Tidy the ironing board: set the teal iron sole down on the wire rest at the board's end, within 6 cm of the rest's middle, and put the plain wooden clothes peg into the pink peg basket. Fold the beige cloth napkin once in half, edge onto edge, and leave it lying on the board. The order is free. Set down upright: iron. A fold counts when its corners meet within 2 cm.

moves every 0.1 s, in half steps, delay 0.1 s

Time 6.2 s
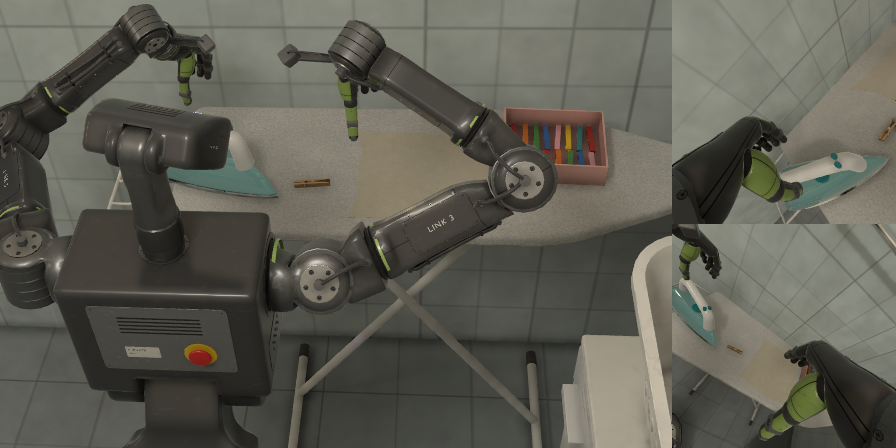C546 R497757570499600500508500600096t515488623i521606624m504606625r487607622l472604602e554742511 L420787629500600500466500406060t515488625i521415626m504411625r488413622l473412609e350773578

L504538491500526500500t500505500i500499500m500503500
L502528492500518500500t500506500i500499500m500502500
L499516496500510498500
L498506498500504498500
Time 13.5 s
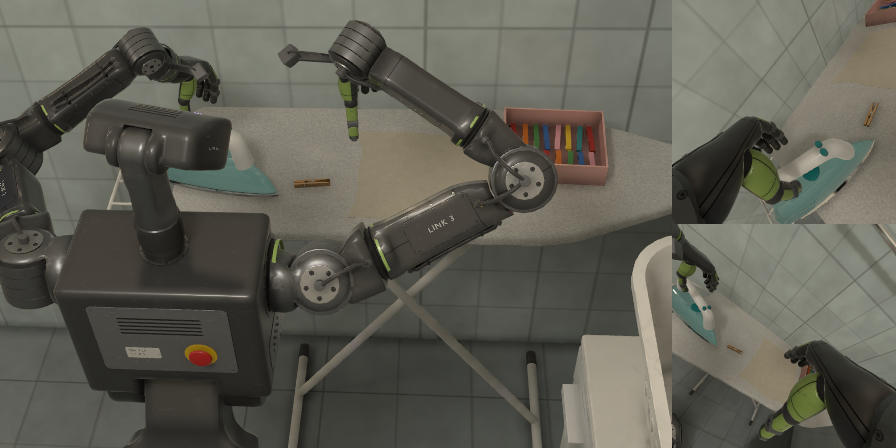C546 R497757570499600500508500600096t515488623i521606624m504606625r487607622l472604602e554742511 L421798628500600500453501412056t515489624i521418625m504418625r488417622l472416609e345781576

L496500497
L498514498
L498530498
L498540498
L498544498
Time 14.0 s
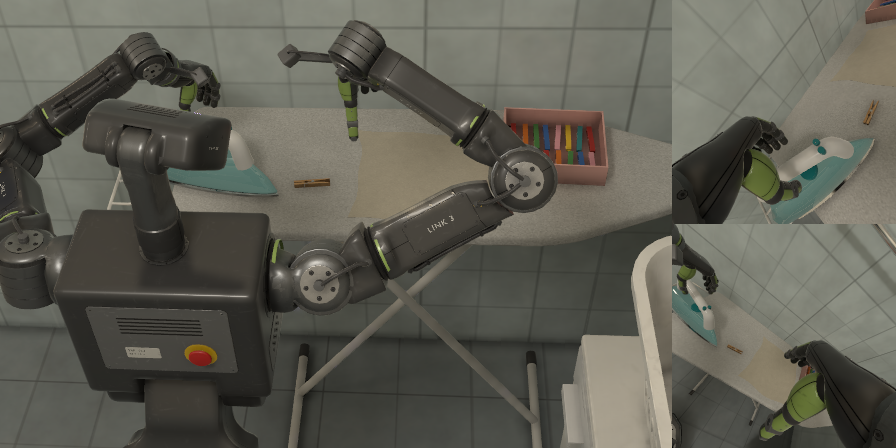C546 R497756570499600500508500600096t515488623i521606624m504606625r487607622l472604602e554742511 L420802628500600500453500412056t515489624i521418625m504418625r488417622l472416609e345783576

L496542497
L496538497
L498524498
hold
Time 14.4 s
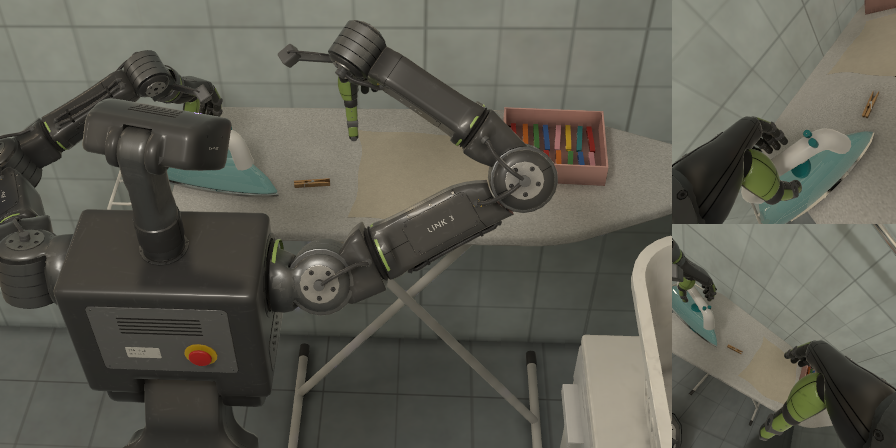C546 R497756570499600500508500600096t515488623i521606624m504606625r487607622l472604602e554742511 L420811628500600500453500412056t515489624i521418625m504418625r488417622l472416609e343788574

hold
L498498498t500495500i500504500m500504500r500504500l500505500
Lt500493500i500505500m500505500r500505500l500506500
Li500505500m500505500l500506500
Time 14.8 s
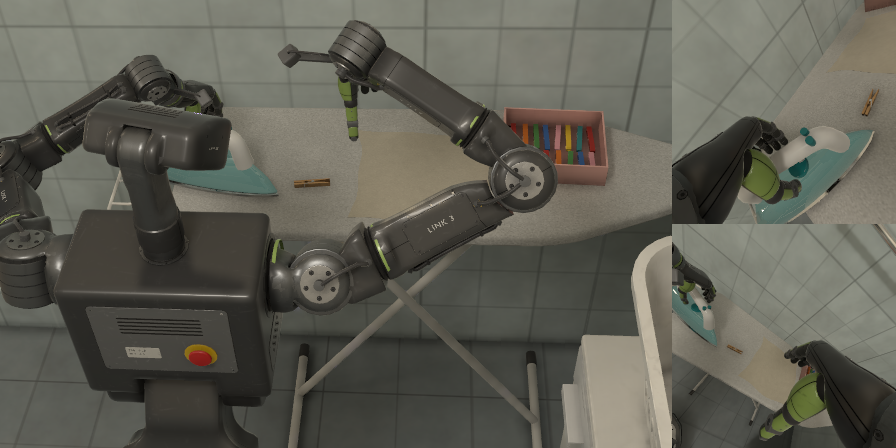C546 R497756570499600500508500600096t515488623i521606624m504606625r487607622l472604602e554742511 L420812628500600500453500412052t515487624i521420625m504420625r488419622l472418609e343789574

Lt500495500i500505500m500505500r500505500l500506500
Lt500496500i500505500m500505500r500505500l500506500
Li500505500m500505500r500505500l500506500
Lt500496500i500504500m500505500r500505500l500506500
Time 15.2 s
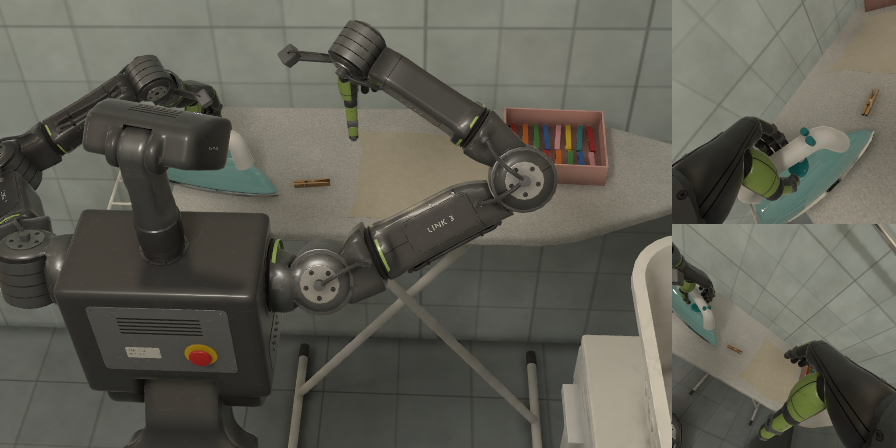C546 R497756570499600500508500600096t515488623i521606624m504606625r487607622l472604602e554742511 L420812628500600500453500412040t515481624i521426625m504426625r488426622l472426609e343789574

Lt500496500i500504500m500505500r499505500l500505500
Lt500496500i500504500m500505500r499505500l500505500
Lt500496500i500504500m500505500r500506500l500505500
Lt500496500i500504500m500505500r500506500l500505500
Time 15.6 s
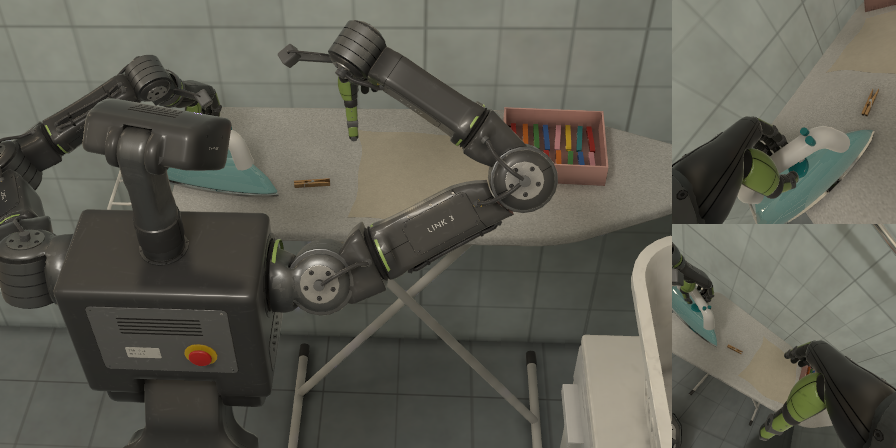C546 R497756570499600500508500600096t515488623i521606624m504606625r487607622l472604602e554742511 L420812628500600500453500412030t515476624i521431625m504432625r487432622l472432609e343789574

Lt500495500i500504500m500503500r500503500l500499500
Lt500495500i500504500m500500499r500500499
Lt500495500i500499500m500499500l500498500
Lt500497499i500502499m500502499r500502499
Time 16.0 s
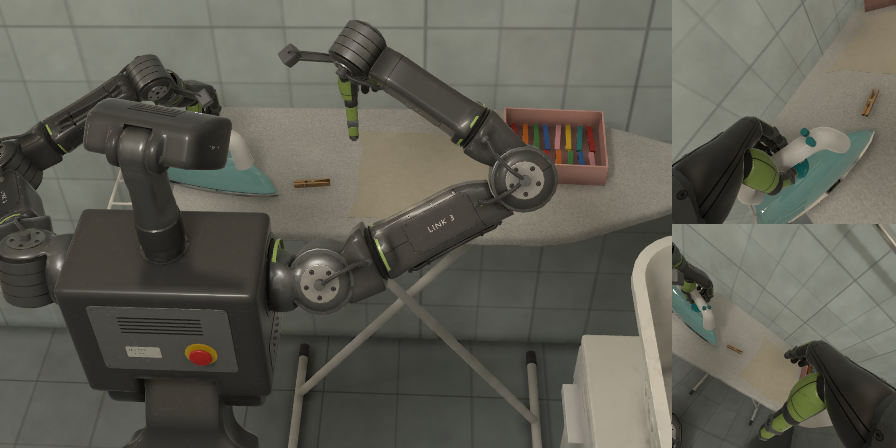C546 R497757570499600500508501600096t515488623i521606624m504606625r487607622l472604602e554742511 L421812628500600500453500412023t515472625i521434626m504434625r487433622l472432609e343789574

Lt501485495i499510497m500507498l500501500
Lt503474489i499517494m501511496r501504499
Lt504469486i499520493m501512495r501506498l500502500
L498494498500500500500i499518494m501511496
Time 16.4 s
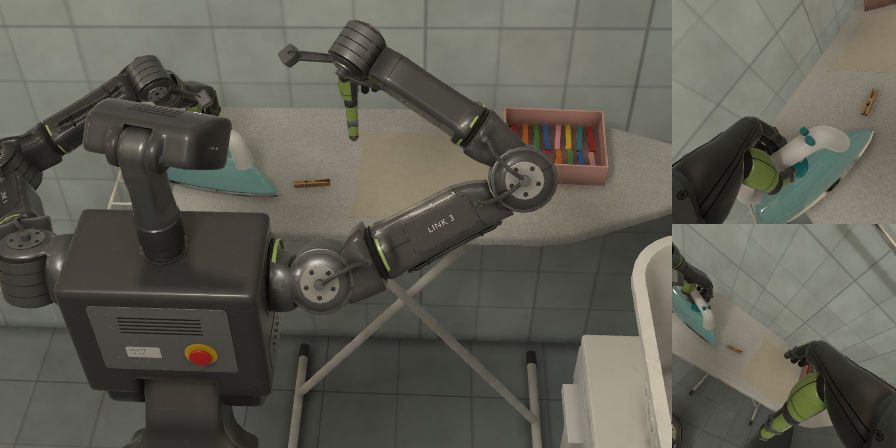C546 R497757570499600500508500600096t515488623i521606624m504606625r487607622l472604602e554742511 L420813628500600500453500412017t515468623i521435625m504436625r487434621l472432609e343789574

L498492498l500502500
Lt503472488l501503500
Li500517494
hold
hold
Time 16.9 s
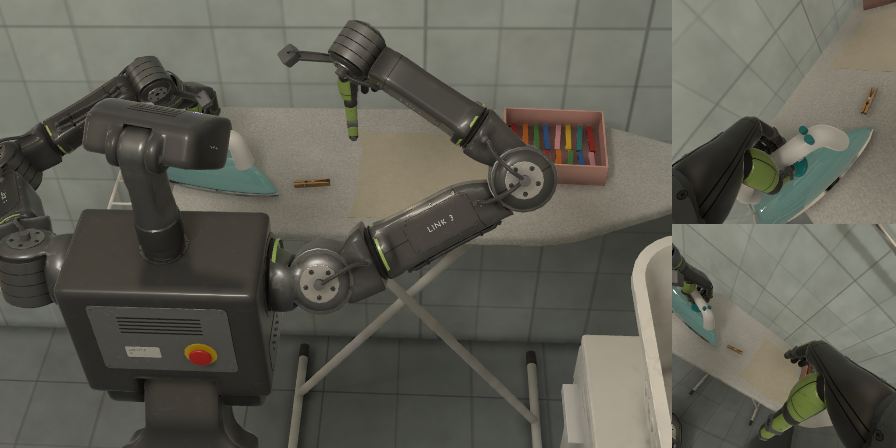C546 R497757570499600500508501600096t515488623i521606624m504606625r487607622l472604602e554742511 L420813628500600500452500412015t516467623i520436625m505437625r488435621l473433609e343789574

L498472498
L498452500500502500500e501470506
L491442502502510498500
L483444505502520498500
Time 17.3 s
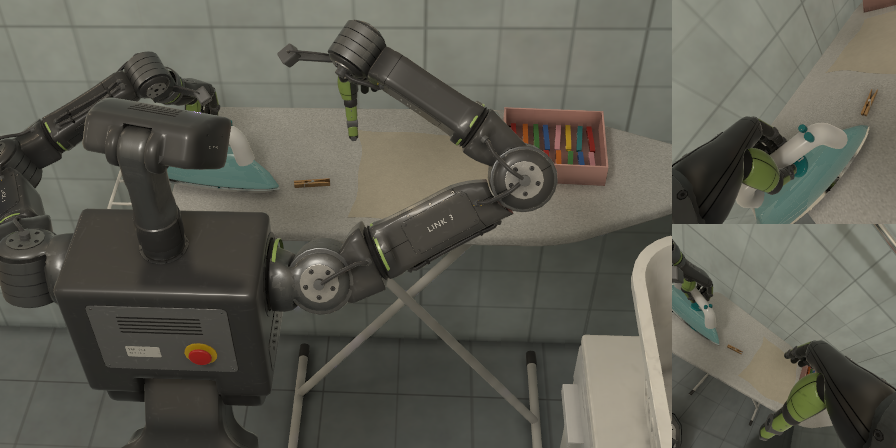C546 R497757571500600499508501600096t515488623i521606624m504606625r487607622l472604602e554742511 L420810628500600499452499412015t517467623i521436625m505438625r488436621l473435609e343787575

L474462507500528498500t500474488i499519493m500509496r500503500l500503499
L472478509500534498500t499478490m500506498
L469490510500536500500t499481491i499517494l500504499
L469488512500536498500
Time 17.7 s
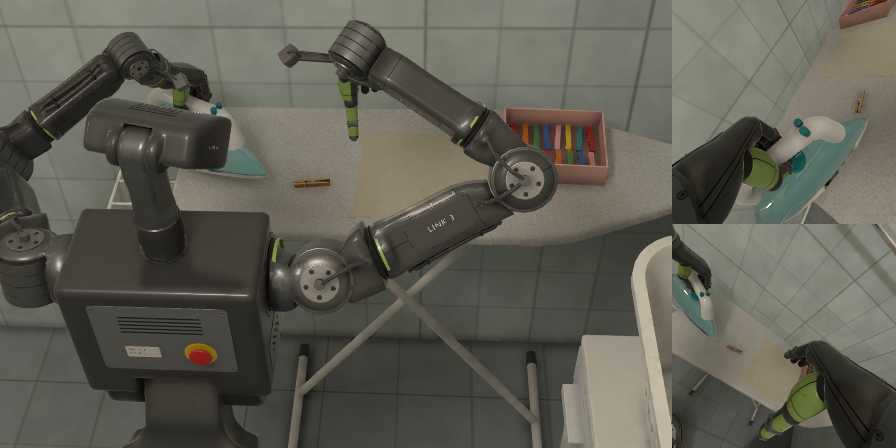C546 R497756570499600500508500600096t515488623i521606624m504606625r487607622l472604602e554742511 L416804629500600500436500423000t516457620i520442623m505447621r488439620l473435609e340784574

L469490510500536498500t501483493i500513496m500502500r500502500l501504499
L470490508502536498500
L470490508502536500500i500515495
L470488508500536500500t501481491i499516494m500502499r500502500
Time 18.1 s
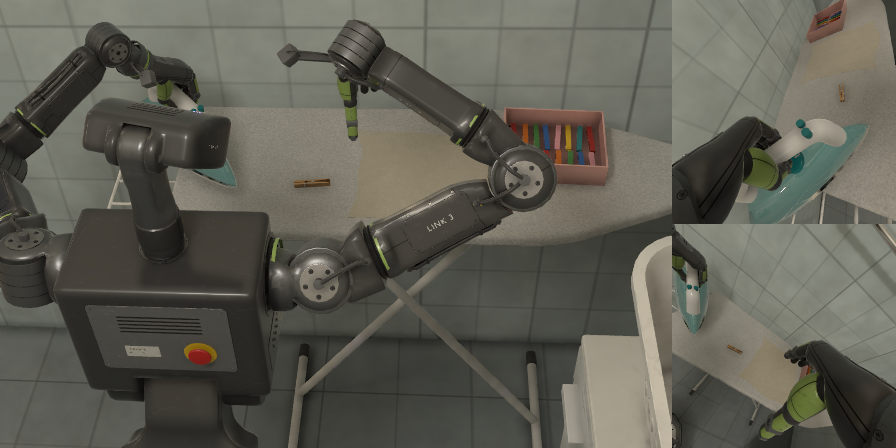C546 R497757571500600500508501600096t515488623i521606624m504606625r487607622l472604602e554742511 L409804632500600500417500444000t516457621i521442624m505448622r488441620l473436608e338785573

L472488509500536498500
L472488509500536498500
L472490509502536500500r500502500
L469490510502538500500
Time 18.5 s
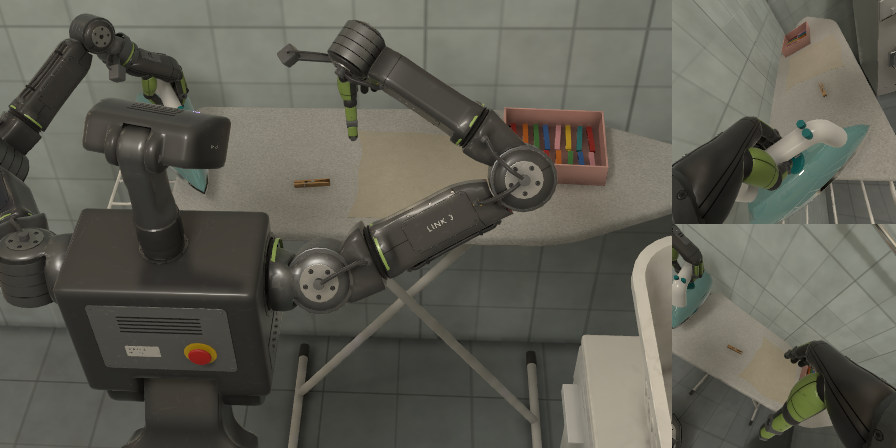C546 R497756570500600500508500600096t515488623i521606624m504606625r487607622l472604602e554742511 L403804635501600500405500468000t515457621i521443624m505449621r488443620l473436608e339784573

L469490510500536500500
L469488510500536500500t501481492m500501500r500502500l500503500
L465492511502534500500
L461496513502530500500
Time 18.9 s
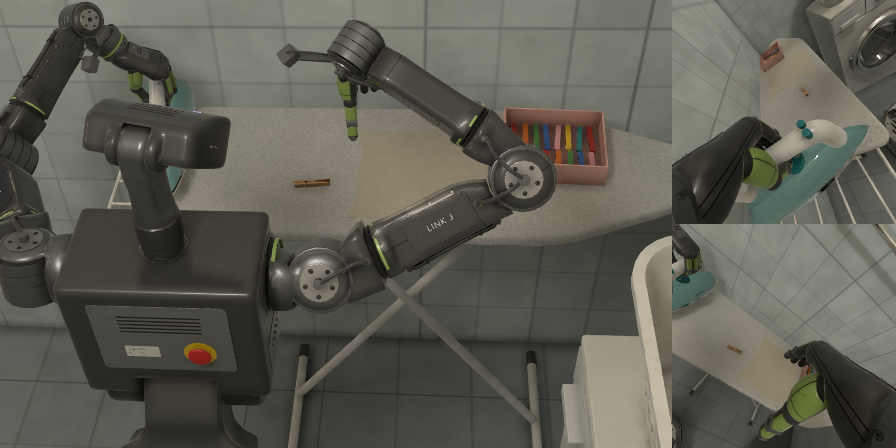C546 R497756571500600500508500600096t515488623i521606624m504606625r487607622l472604602e554742511 L397804638500600500400500495000t515457621i521443624m505449622r488445620l473436608e344781576

L456502514500520500500r500502499l500505499
L458506514500510500500
L470502508
hold
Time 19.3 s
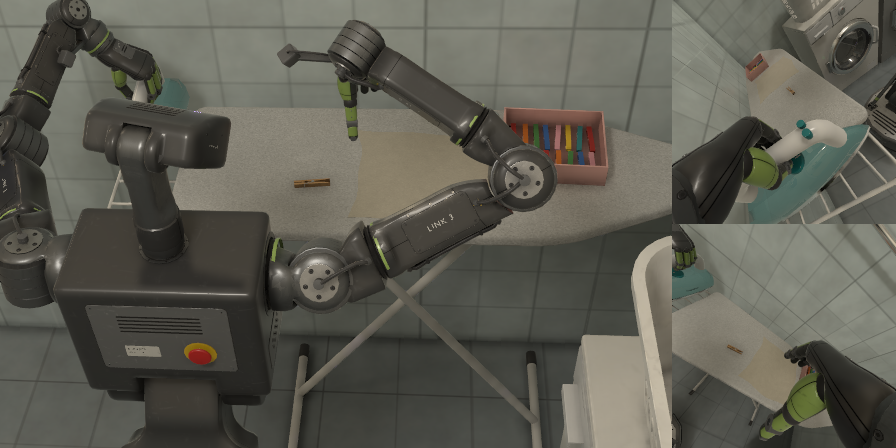C546 R497757571500600500508500600096t515488623i521606624m504606625r487607622l472604602e554742511 L388806641500600500401500511000t515458621i521443624m505449622r488447620l472437609e349777578

L499490496
hold
hold
hold
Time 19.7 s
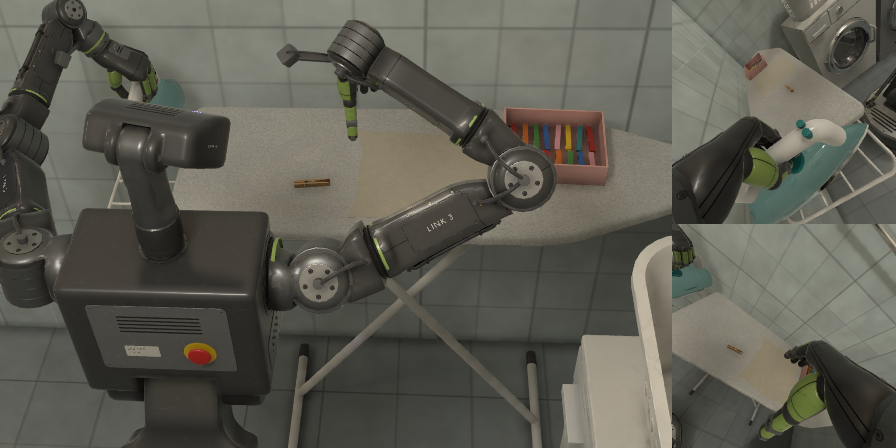C546 R497756570500600500508500600096t515488623i521606624m504606625r487607622l472604602e554742511 L386807642500600500401500511000t515458621i521443624m505449622r488447620l472437609e349777578

hold
L501488494
Ll501505499
hold
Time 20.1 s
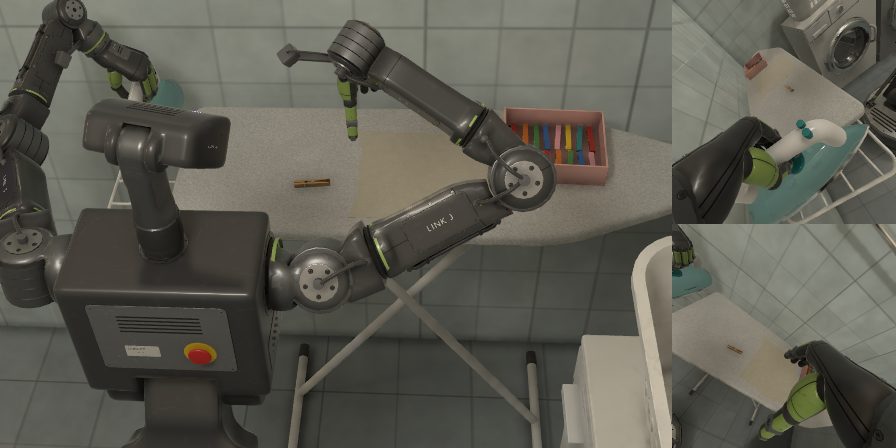C546 R497756571500600500508501600096t515488623i521606624m504606625r487607622l472604602e554742511 L387807642500600500401500511000t515458621i521443624m505449622r488447620l472437609e349777578

hold
L497510495498502500500
L491530492496502499500t500482492
L491538492494502499500
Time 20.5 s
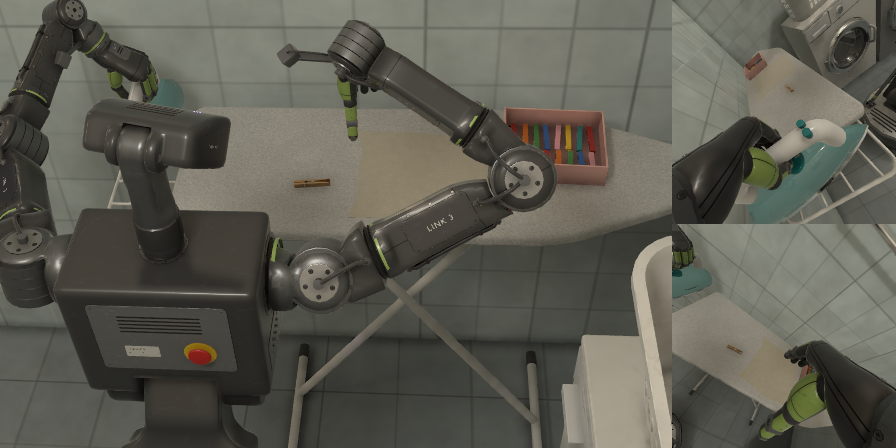C546 R497756570500600500508500600096t515488623i521606624m504606625r487607622l472604602e554742511 L386808642500600500401500511000t516458621i521443624m505449622r488447620l472438609e349778578

L493530495
L499524496498500500500
L499518496
L501506494
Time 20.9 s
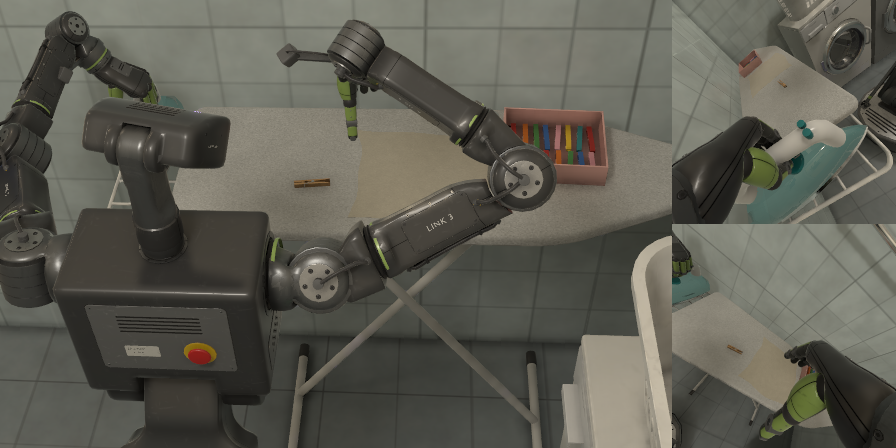C546 R497757571500600499508501600096t515488623i521606624m504606625r487607622l472604602e554742511 L385818641500600496401501512000t515458621i521443624m505449622r488447620l472438609e349782578

L499496494
hold
hold
L501492496
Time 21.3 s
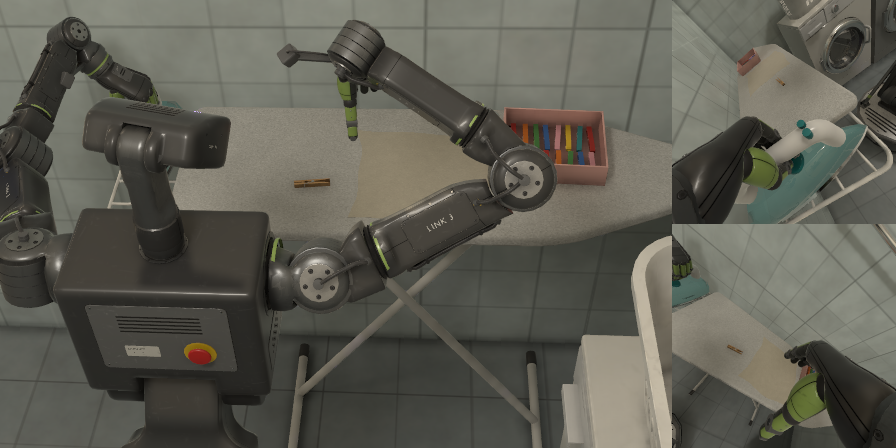C546 R497756570500600500508500600096t515488623i521606624m504606625r487607622l472604602e554742511 L385820641500600496401500512000t515458621i521443624m505449622r488447620l472438609e349783577

L501504496t500487495i500512496l501503499
Lt500495499i500504499l500501500
Lt500501500i500499500m500499500r500499500l500499500
Lt500503500i500497500m500496500r500496500l500497500
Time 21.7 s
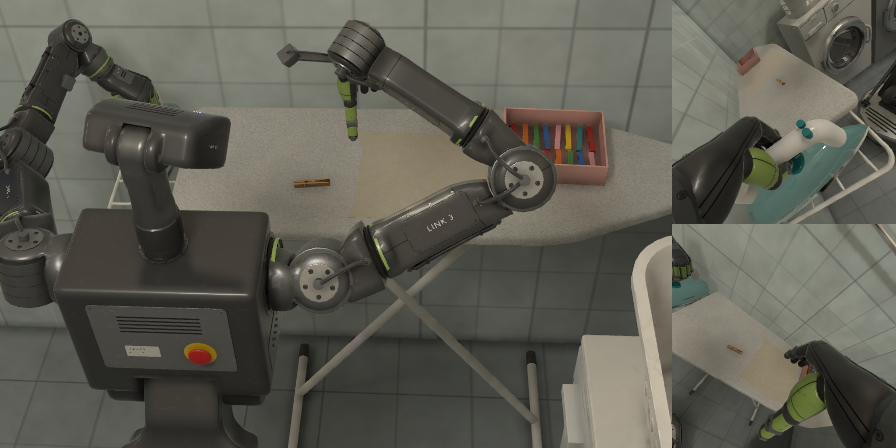C546 R497756570500600500508500600096t515488623i521606624m504606625r487607622l472604602e554742511 L385821641500600496401501512000t515459622i521442624m505449622r488447620l472438609e349784577

Lt500504500i500496500m500494501r500496500l500497500
Lt500520501i500482500m500482501r499477501l500487500
Lt500525502i500477500m500474502r499476501l500480500
Li500480500m500479502r500481501l501483499
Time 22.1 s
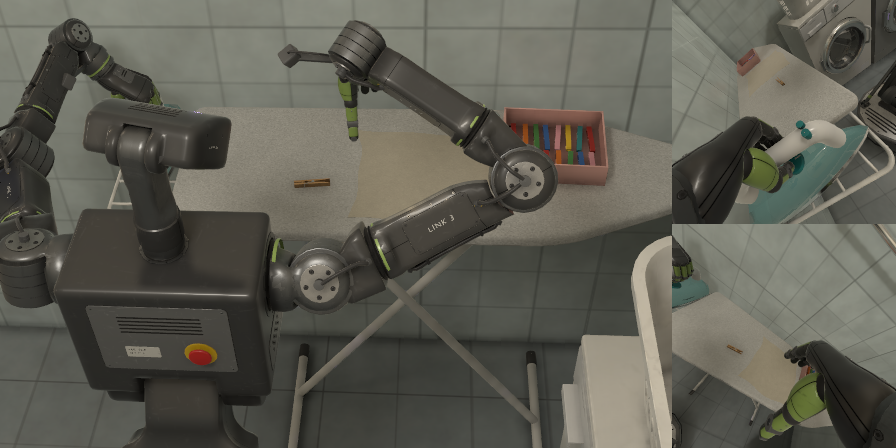C546 R497757570499600500508500600096t515488623i521606624m504606625r487607622l472604602e554742511 L386821641500600496401501512013t515466623i521434625m505441623r487439620l472432609e349784577

Lt500510501i500494501m499487502r501491500l501492500
Li500502501m499496501l501500500
Lt500501500r500499500l500502500
hold
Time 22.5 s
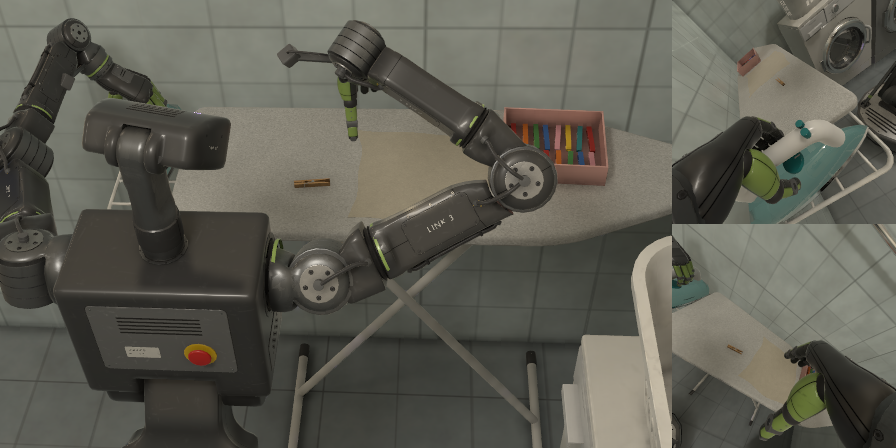C546 R497757570500600500508500600096t515488623i521606624m504606625r487607622l472604602e554742511 L385821641500600496401501512053t515486624i521417625m504420625r488419621l473415609e349784577

L498496498t500506500i500496500m500495500r500495500l499496500
L498480498t500510500i500492500m500491500r500491500l500494500
L498458498i500492500e499470504
L498440498t500505500e501460504
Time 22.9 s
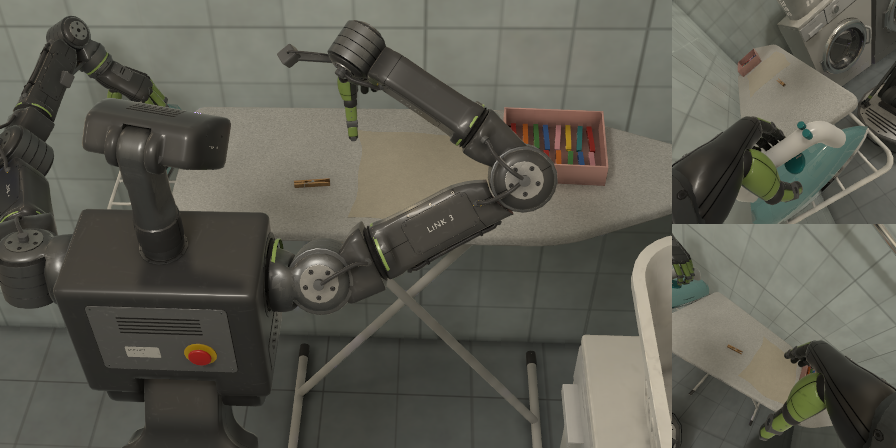C546 R497757570500600500508500600096t515488623i521606624m504606625r487607622l472604602e554742511 L385818641500600496401501512064t515493624i521414626m504413625r488413621l472412609e349783577

L498430498e509462504
L501426496e515460507
L498428498
L498440498
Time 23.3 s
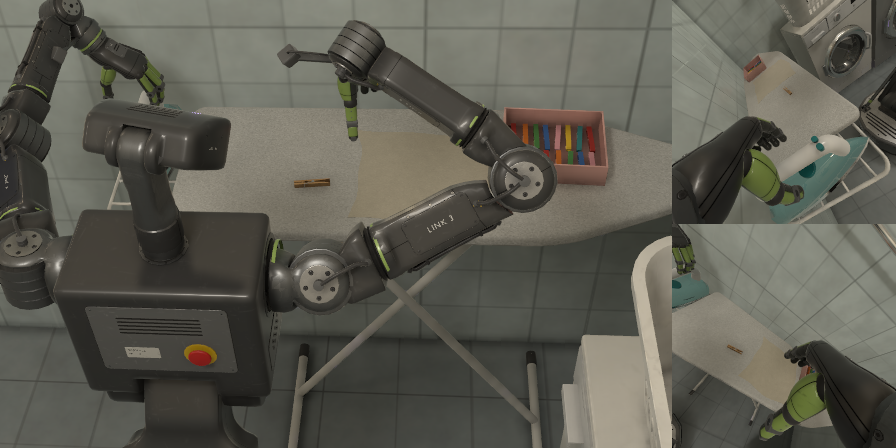C546 R497757570500600500508500600096t515488623i521606624m504606625r487607622l472604602e554742511 L385804641500600496401501512070t515496624i521411626m504411625r488410621l473411609e350775578

L500456498
L498474498
hold
L499498496
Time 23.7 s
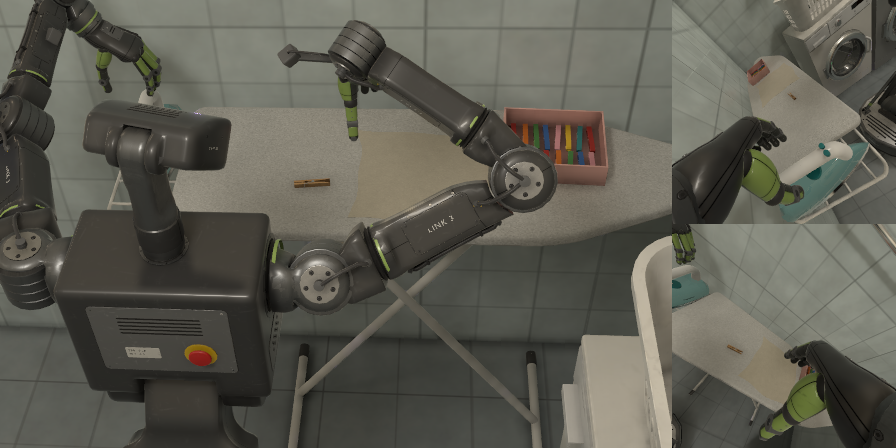C546 R497756570499600500508500600096t515488623i521606624m504606625r487607622l472604602e554742511 L385796641500600496401501512070t515496624i521411626m504411625r488410621l473411609e353768579

hold
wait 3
L498500498
hold
hold
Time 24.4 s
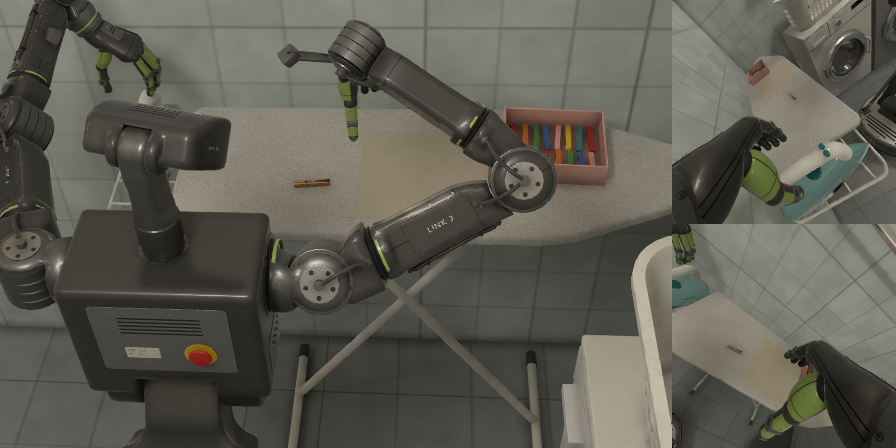C546 R497756570500600500508500600096t515488623i521606624m504606625r487607622l472604602e554742511 L385796641500600496401501512070t515496624i521411626m504411625r488410621l473411609e353768579

L498498498
hold
hold
R492516511t500511501i500489501m500488500r500488500l500491504
R485536526500498500500
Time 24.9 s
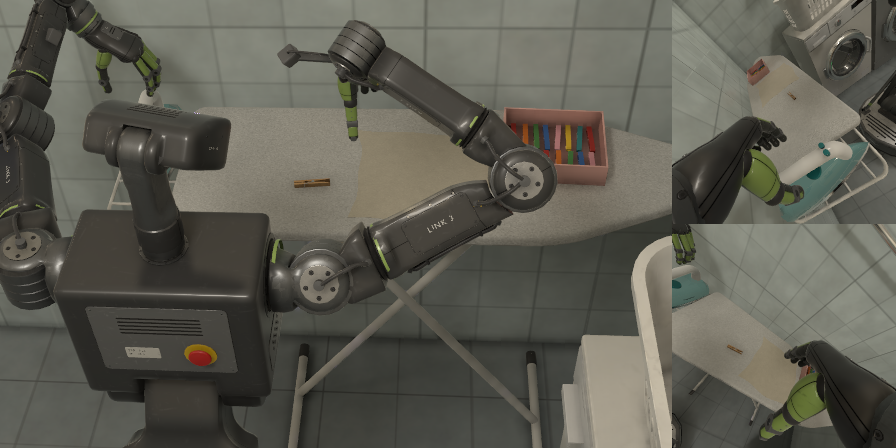C546 R497757571499600500508500600096t515488623i521605624m504606625r487606622l472604602e554742511 L385796641500600496401501512070t515496624i521411626m504411625r488410621l473411609e353768579

R478556538500496500500t500513501i500487500m500488500r500489500
R472568547500496500500t500512500i500489500m500488500r500489500l501493503
R469574551500496500500t500512500i500488500m500488500r500488500l501482503
R469574551502496500500t500512500i500488500m500488500r500488500l500480503e491506537
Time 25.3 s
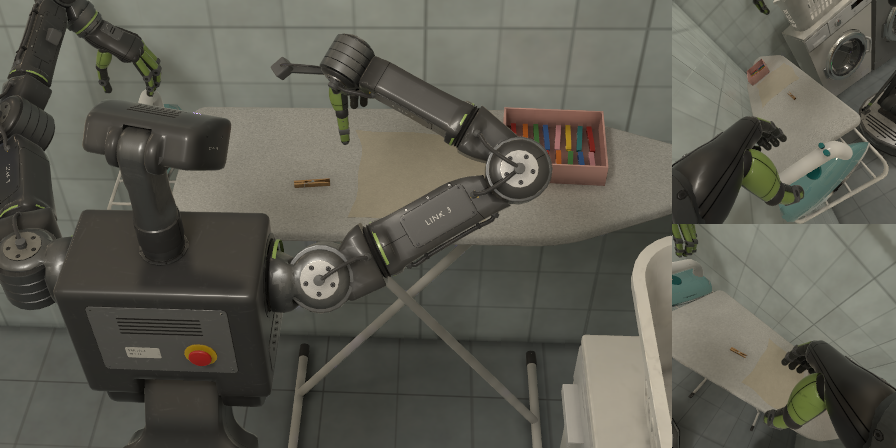C546 R492770580500600499506501600069t515505625i521588625m504589625r488590622l472593607e553744516 L385796641500600496401501512070t515496624i521411626m504411625r488410621l473411609e353768579

R469574551502494500500t500511500i500488500m500488500r500488500e488506538
R469574551t500510500i500490500m500489500r500489500l500496500
R471576553502496500500t500508500i500495500m500495500r500495500l500498500
R471576553502496502500t500502500i500497500m500496500r500496500
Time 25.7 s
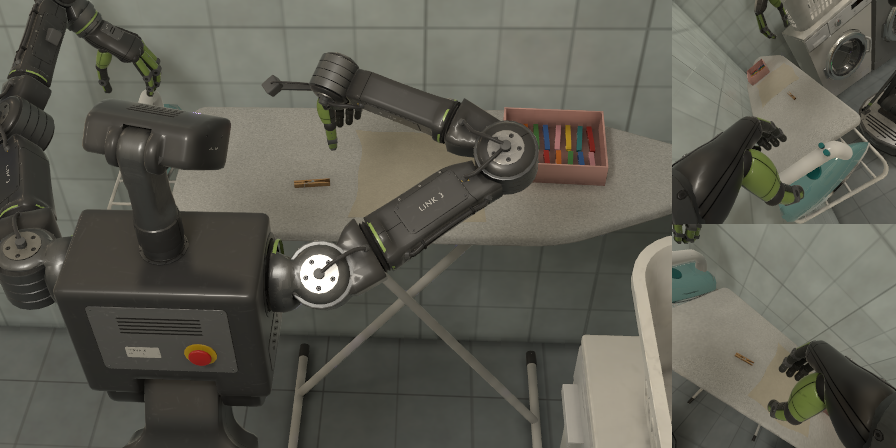C546 R486787592500600499503501600041t515518625i521574625m504574625r488575622l472575610e551746525 L385796641500600496401501512070t515496624i521411626m504411625r488410621l473411609e353768579

R471576553502496502500t500499500i500499500m500499500
R471574553502496500500t500505499i500496499m500497499 L499498496
R471574553502496500500t500502500i500499500m500499500e471518553
R471574553502496500500t500506499i500497500m500498500
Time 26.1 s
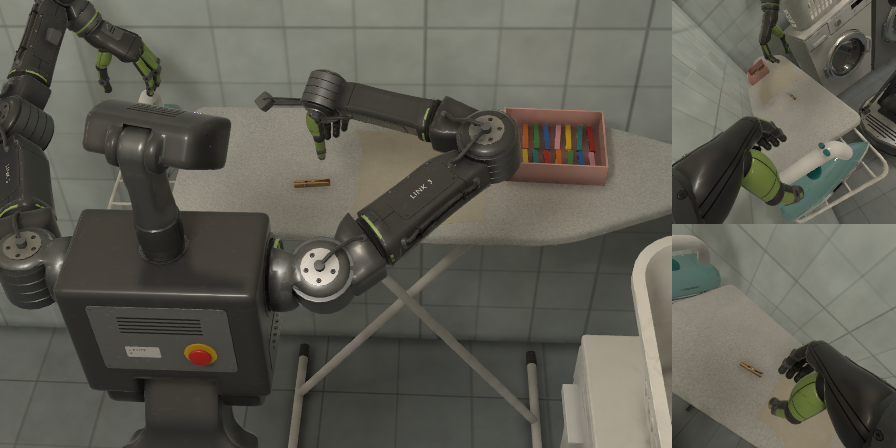C546 R480804604500600499499501600035t515521624i521571625m504572625r488573622l472574610e546750537 L385796641500600496401501512070t515496624i521411626m504411625r488410621l473411609e353768579

R471572551502496500500t500499500i500501500m500501500
R474568548t500499500i500501500
R480556541502498500500m500501500
R484540529502498500500
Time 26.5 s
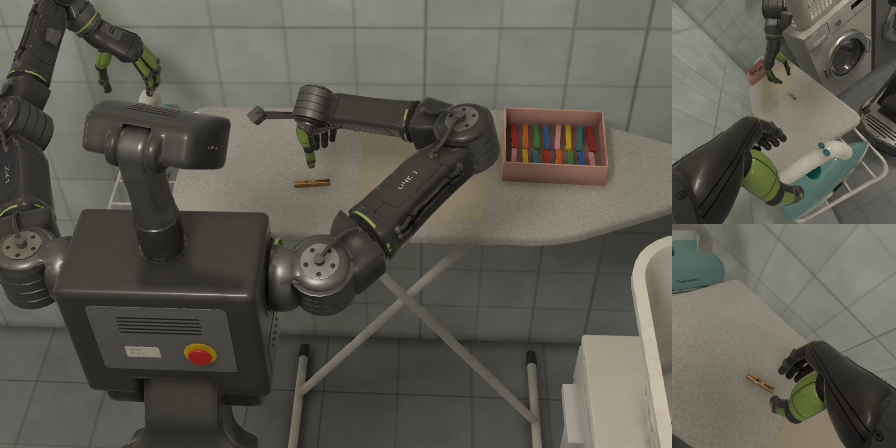C546 R474820615500600499496501600034t515522624i521571625m504572625r488573622l472574610e539755548 L385796641500600496401501512070t515496624i521411626m504411625r488410621l473411609e353768579

R491520515
hold
hold
hold
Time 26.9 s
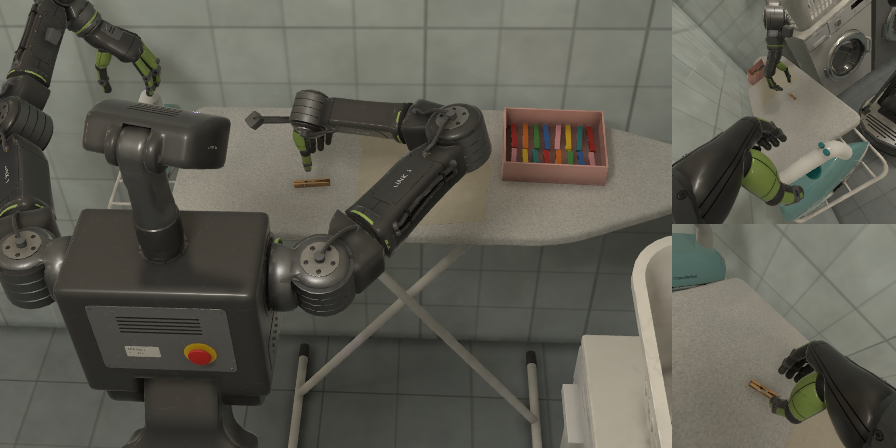C546 R472824618500600500495500600035t515522624i521572625m504572625r488573622l472574610e536758551 L385796641500600496401501512070t515496624i521411626m504411625r488410621l473411609e353768579

hold
hold
R500496498
hold
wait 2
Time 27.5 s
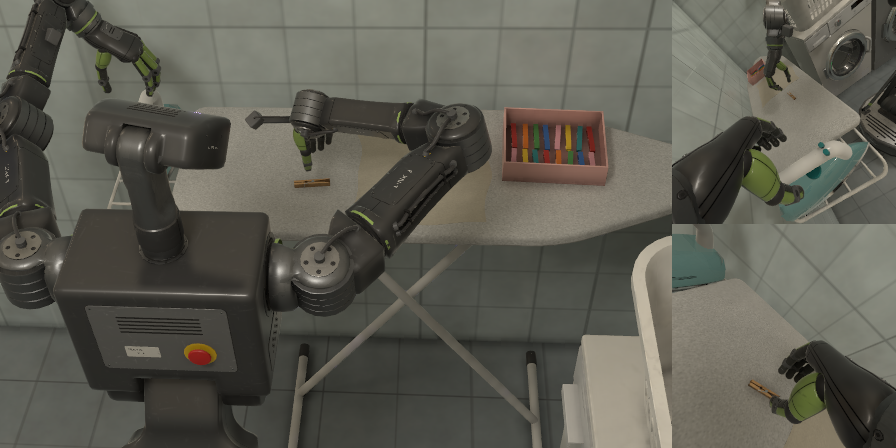C546 R472824618500600500496500600035t515522624i521572625m504572625r488573622l472574610e536758551 L385796641500600496401501512070t515496624i521411626m504411625r488410621l473411609e353768579

R500520498500498500500
R502546498
R504560501500498500500
R504560501
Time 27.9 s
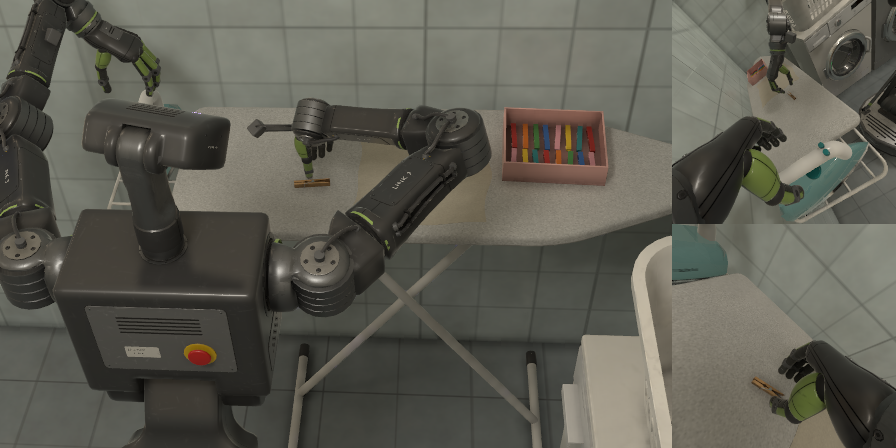C546 R473830618500600500495500600035t515522624i521572625m504572625r488573622l472574610e536761552 L385796641500600496401501512070t515496624i521411626m504411625r488410621l473411609e353768579

R502550498e494522509
R500534498
R498516498
hold
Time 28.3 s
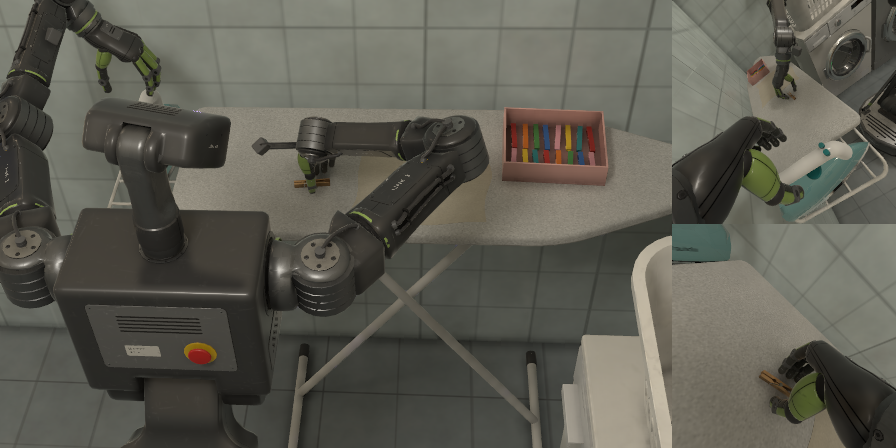C546 R473840618500600500494500600035t515522624i521572625m504572625r488573622l472574610e536766553 L385796641500600496401501512070t515496624i521411626m504411625r488410621l473411609e353768579

hold
hold
R500502498
R500506500
hold
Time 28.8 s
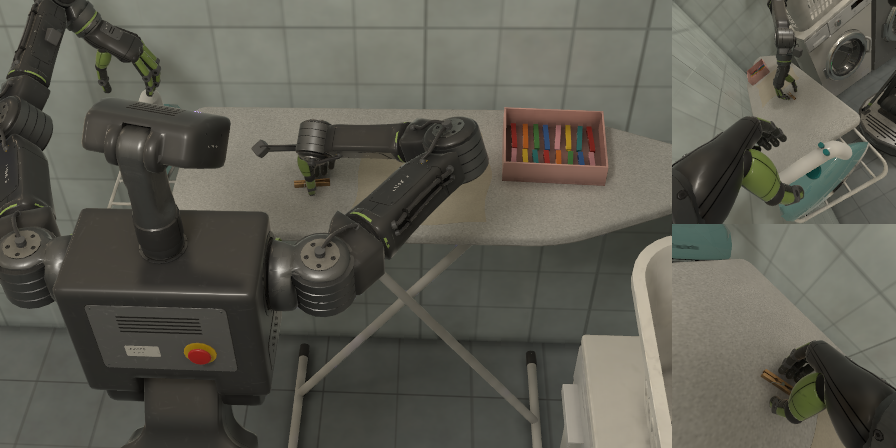C546 R473841618500600500494500600035t515522624i521571625m504572625r488573622l472574610e535767553 L385796641500600496401501512070t515496624i521411626m504411625r488410621l473411609e352768579

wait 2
R501500496
R501498496t500505500i500496500m500496500r500495500l500495500
hold
R500498498m500495500r500494500
Rt500504500i500496500m500495500r500494500l501494500
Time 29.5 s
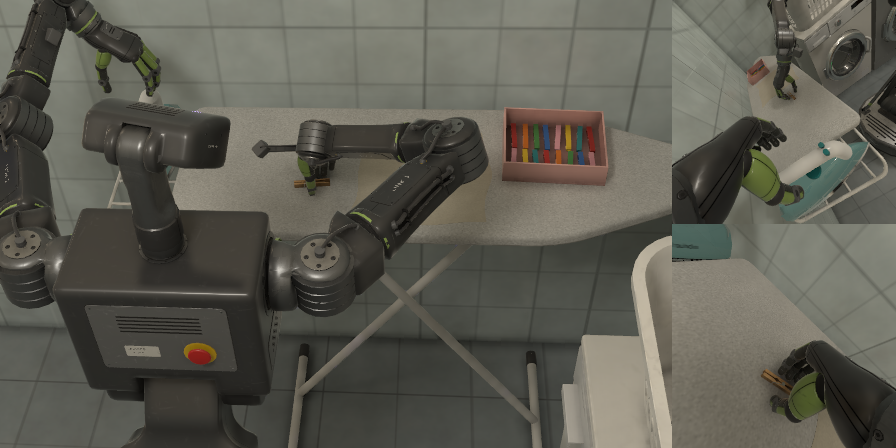C546 R473841618500600500494500600030t515524624i521569625m504569625r488569622l472570610e535767553 L385796641500600496401501512070t515496624i521411626m504411625r488410621l473411609e353768579

Rt500504500i500496500m500495500r500494500l501494500
Rt500504500i500496500m500495500r500494500l500494500
Rt500504500i500496500m500495500r500494500l500494500
Rt500504500i500496500m500495500r500494500l500494500
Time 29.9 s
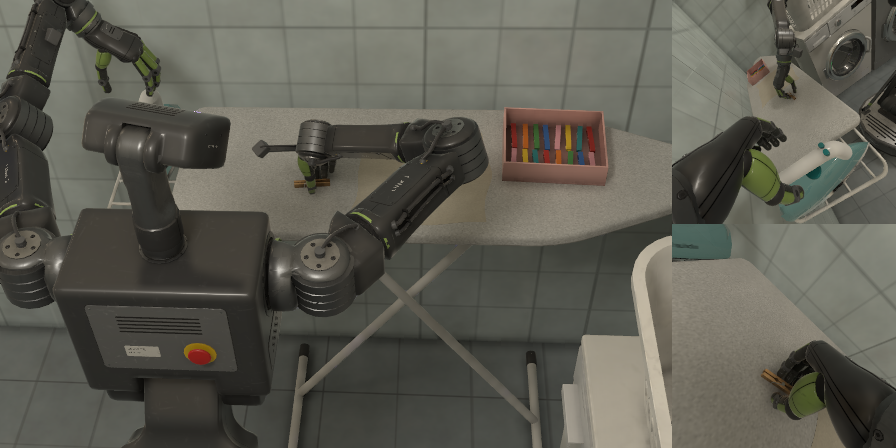C546 R473841618500600500494500600021t515528624i521564625m504563625r488562622l473564610e535767553 L385796641500600496401501512070t515496624i521411626m504411625r488410621l473411609e353768579

Rt500504500i500496500m500495500r500494500l500494500
Rt500505500i500495500m500495500r500494500l500494500
Rt500505500i500495500m500495500r500494500l500495500
Rt500505500i500495500m500495500
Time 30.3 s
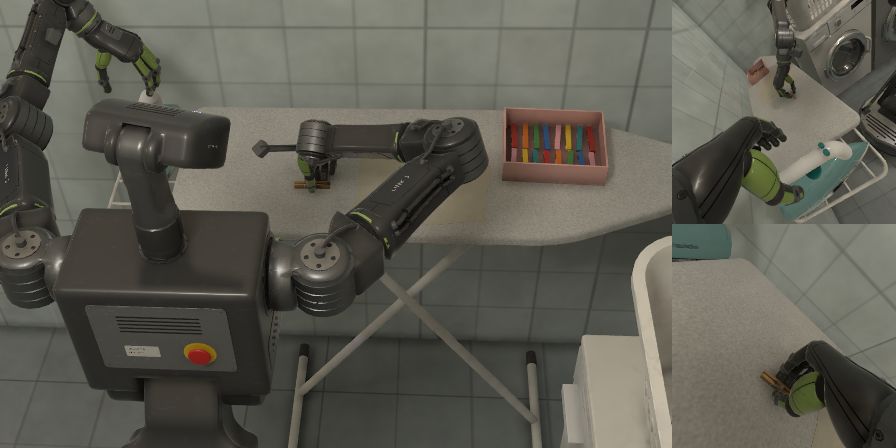C546 R473841618500600500494500600011t515532625i521559625m504557625r487555622l472557610e535767553 L385796641500600496401501512070t515496624i521411626m504411625r488410621l473411609e353768579

Rt500502500i500499500m500499500r500498499
Rt500509498i500497499m500499499
Rt501516495i500494497m500498498
Rt502520492i499491496m500496497r500498499
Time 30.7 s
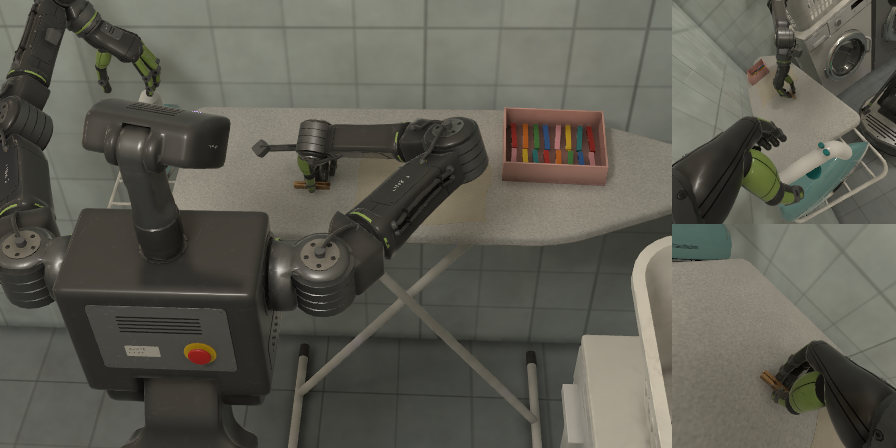C546 R473841618500600500494500600009t515533625i521558626m504555626r487552622l472553610e535767553 L385796641500600496401501512070t515496624i521411626m504411625r488410621l473411609e353768579

Rt501519493
Ri499488496m501493497l500498500
hold
hold
